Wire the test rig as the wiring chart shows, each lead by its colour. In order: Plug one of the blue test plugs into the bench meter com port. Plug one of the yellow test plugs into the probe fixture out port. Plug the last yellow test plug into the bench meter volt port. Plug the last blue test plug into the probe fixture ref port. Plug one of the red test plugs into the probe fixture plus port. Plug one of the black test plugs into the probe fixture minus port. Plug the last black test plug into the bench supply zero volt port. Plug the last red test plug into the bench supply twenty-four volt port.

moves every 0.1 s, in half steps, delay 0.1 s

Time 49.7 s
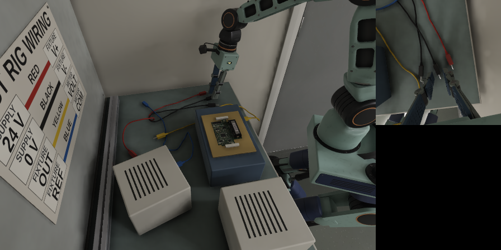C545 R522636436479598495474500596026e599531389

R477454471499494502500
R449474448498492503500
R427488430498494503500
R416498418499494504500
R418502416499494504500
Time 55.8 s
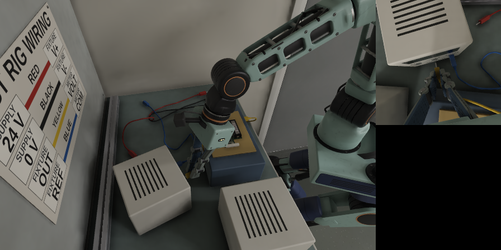C545 R499633341472595486455500589011e598533369

R494498498
R491500496
R489500495
R489500495
R487500493
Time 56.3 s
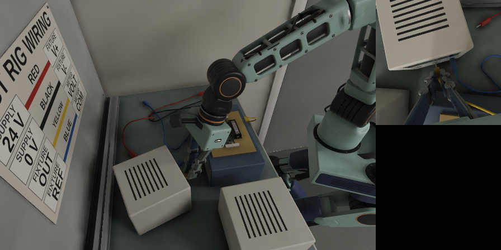C545 R497632340472595486455500589011e596534368

hold
R492502497
hold
hold
R491504496498500503500
R485504494
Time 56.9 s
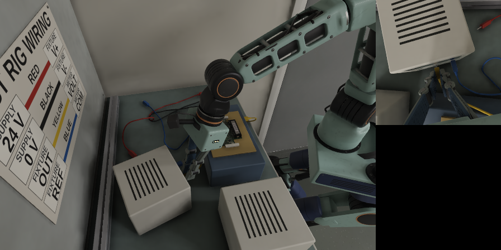C545 R496633339472595486455500589011e595534368

R480504490498502503500
R478504489499502504500
R481504492499500504500
hold
R491502496499500502500
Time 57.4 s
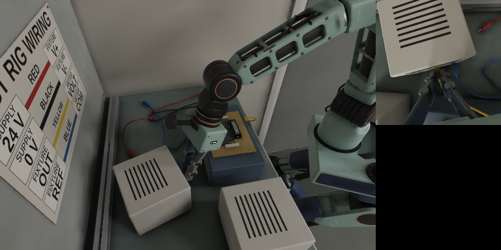C545 R494633339471595485455500589011e594535367

R497502500
R502502501500502500500
R503502502501502498500
hold
R503502502501500498500
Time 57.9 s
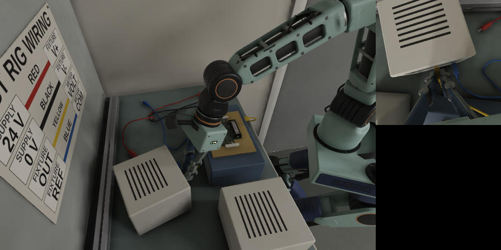C545 R494633339471594485455500589011e594535367

hold
hold
R503502502501500498515
hold
hold
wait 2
